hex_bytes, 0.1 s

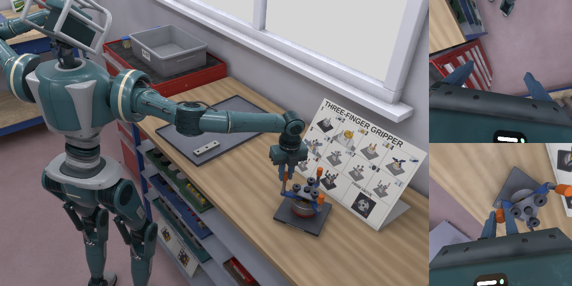R 225 859 966, 0 100 0, 98 0 22, 18. L -632 726 1588, 0 100 0, -99 0 -11, 110. Base. Camera 1023, -1 60 80, 100 1 0

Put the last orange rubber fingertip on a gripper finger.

7FE7FE813800800800DE8800800800800800800000800800800
